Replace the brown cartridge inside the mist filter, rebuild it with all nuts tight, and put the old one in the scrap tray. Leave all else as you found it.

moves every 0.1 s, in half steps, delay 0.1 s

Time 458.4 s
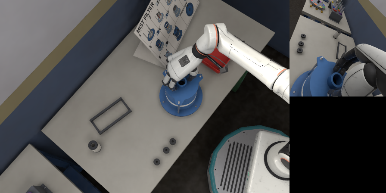C571 R510812368500600501407500462049t522530677i533601678m509601678r486557594l470555585e603729308

Rt500504500i500495500m500495500
Rt500504500i500495500m500495500
Rt500504500i500495500m500495500
Rt500505500i500499500m501500500
Rt500505499i500498499m500498499r500500499
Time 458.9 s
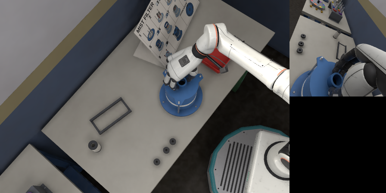C571 R510812368500600501407500462038t522536677i534595678m509595678r486557594l470555585e603729308

Rt501515496i499494498m500493497r500500496l500500497
Rt502523494i499488497m499488496l500500496
Rt502524494i498488497m499488496r500500496l501500496
Rt502524494i498487497m499487496r500500496l501501496
Rr500500496l501501496
Rr500501496
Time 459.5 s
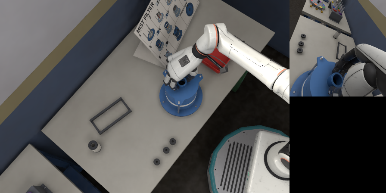C571 R510812368500600501408500462035t522537676i533594678m508594678r486557587l471556578e603729308

Rr500501496l500501497
hold
R502494499r499501496l500501497
R502490499
R500486500r499501497l500501498
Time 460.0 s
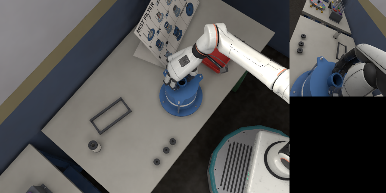C571 R510811368500600501408500462035t522537677i533594678m508593678r486558582l470558574e603729308

R500486500
R501488498t502525493r500502498l500501498
R502486499
R502486499
R502488499r499502499
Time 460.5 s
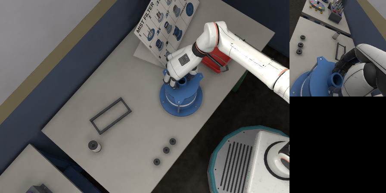C571 R510808368500600501407500462035t522537676i533594678m508593678r486560580l469559572e603729307

R502488499
R502486499
R500488500
R500490500
hold
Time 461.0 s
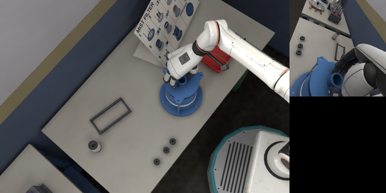C571 R510806368500600501407500462035t522537676i533594678m508593678r485561579l469559572e603729307

hold
R502496499
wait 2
R502490499
R501482498
R500468500
R499456498
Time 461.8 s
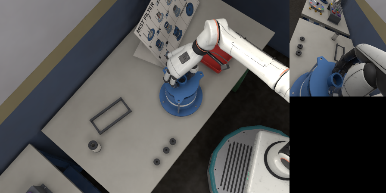C571 R510804368500600501407500462035t522537676i533594678m508593678r485561579l469559572e604729307

R490450485
R475454463
R462472445
R455492434
R452502429
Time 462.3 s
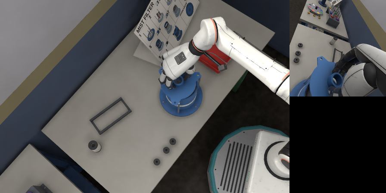C571 R503794359500600501407501462035t522537676i533594678m508593678r485561579l469559572e604728303

R453502428499498502500
R453504426499496502500
R455506428499494502500t501524493
R455502428
R455500428499496502500
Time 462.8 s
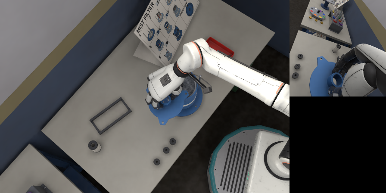C571 R490796339501600501409501459035t522537676i533594678m508593678r485561579l469559572e602728300

R453498428499496502500
R452500431499496504500
R450500431499496504500
R450502429499496502500
R450502429499496502500
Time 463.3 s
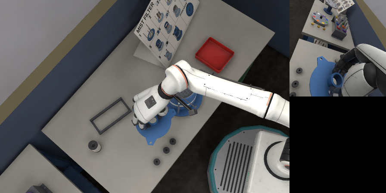C571 R476797320501600501410501456035t522537676i533594678m508593678r485561579l469559572e596729298

R454502430499496504500
R454502430499496504500
R452500431499496502500
R452500431498496501500
R453500432499496504500
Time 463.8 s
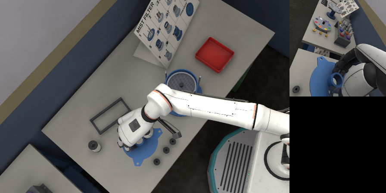C571 R462798300501600501412502452035t522537676i533594678m508593678r485561579l469559572e587732296

R453504432499496504500
R453512432499496502500
R456530439499496502500
R462546447
R473562463497496503500
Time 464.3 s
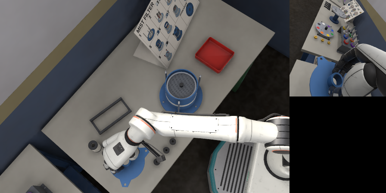C571 R449804282501600501414502449035t522537676i533594678m508593678r485561579l469559572e576737293

R484574476
R495580490499498502500
R499582496
R500584500
R501586502
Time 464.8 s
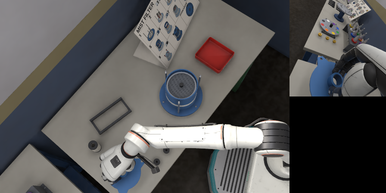C571 R445825276501600501415501447035t522537676i533594678m508593678r485561579l469559572e570740292

R503582503
R506574502
R505560504499500502500
R505544504
R505528504
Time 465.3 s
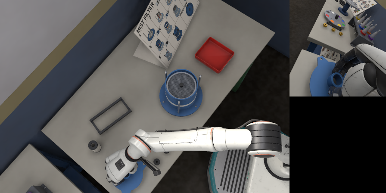C571 R446846276500600501415501447035t522537676i533594678m508593678r485561579l469559572e566743292

R503516503
R501504502
hold
hold
hold
hold
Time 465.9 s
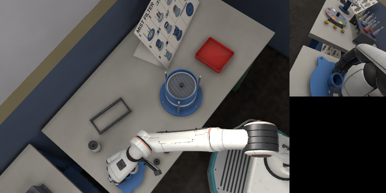C571 R446850276500600500415500447035t522537676i533594678m508593678r485561579l469559572e565744293

hold
R503496503
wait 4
R503498503
R503502503
R501502502
R502502501
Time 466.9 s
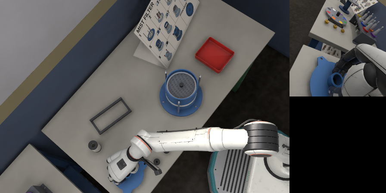C571 R446851277500600500415500447035t522537676i533594678m508593678r485561579l469559572e565744293

R504500501
R504502501
R502500501
R502502501
R502502501
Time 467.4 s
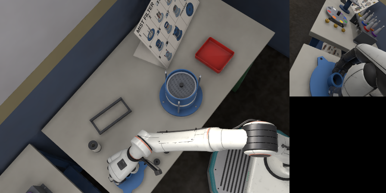C571 R446852277500600501415500447035t522537676i533594678m508593678r485561579l469559572e564744293

R502502501
R502500501t500524494m500488495
R504500501
R504502501
R502496501
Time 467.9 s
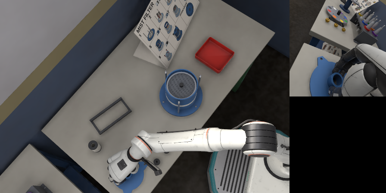C571 R446853277500600500415500447035t521537677i533593678m508593678r485561579l469559572e564745293

hold
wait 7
R503498503t500512497i499494498m500494498
Rt501500500i500499500m500499500l500500501
Rt500499500i500501500m500501500l500500501
R502498501t500499500i500502500m500502500l501500500
